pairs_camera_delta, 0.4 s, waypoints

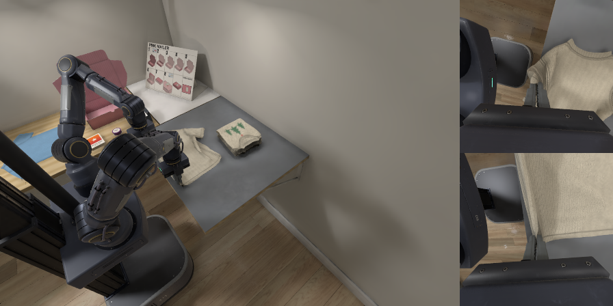R -220 117 931, 0 73 69, 79 -42 44, 3. L -394 -34 1043, -2 69 72, 69 -52 51, 3. Base. Camera 1582, -7 -68 -73

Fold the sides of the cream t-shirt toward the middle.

R: position x=+11 y=-9 z=+3 rotation rx=-4.1 ry=-3.7 rz=+3.5 grip=-1 | L: position x=+27 y=-20 z=+8 rotation rx=-2.0 ry=+4.1 rz=+11.4 grip=-3 | base forward=+0 left=+0 turn_left=+0.0
